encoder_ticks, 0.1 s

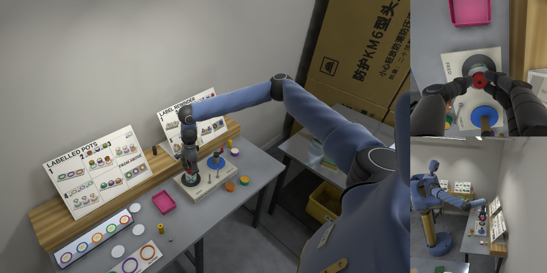R joints 84 53 -98 95 -77 -6 163, 770 -402 139, 2 -1 -100, 86 -51 2, 20, tips 0 -22 176, 15 20 178, -15 21 178. Torso joints 838. Base. Camera 279 354 1155, 35 -67 -66, -88 -47 0
3002,2647,932,3129,1173,1978,3903,20,0,-22,176,15,20,178,-15,21,178,838,0,0,2048

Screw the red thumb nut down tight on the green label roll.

3017,2645,907,3131,1183,1982,3890,24,0,-24,176,15,23,178,-15,23,178,840,0,0,2048
